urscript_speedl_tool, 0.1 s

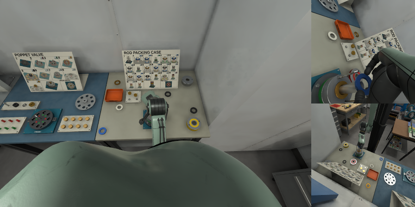R -19 698 417, 24 95 18, -53 -2 84, 28, tips 22 24 130, 22 88 131, 8 54 76, -14 51 68. Base. Head 34 58. Camera 880, 0 85 53, 100 0 0

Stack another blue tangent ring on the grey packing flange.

speedl(in_tool([0.024, -0.009, 0.058, 0.00, 0.00, 0.00]), a=5)
rq_move(228)
set_thumb([0.000, 0.000, 0.000])
set_index([0.000, 0.000, 0.000])
set_middle([0.000, 0.000, 0.000])
set_ring([0.000, 0.000, 0.000])
set_base([0.000, 0.000, 0.00])
set_head([0.00, 0.00])
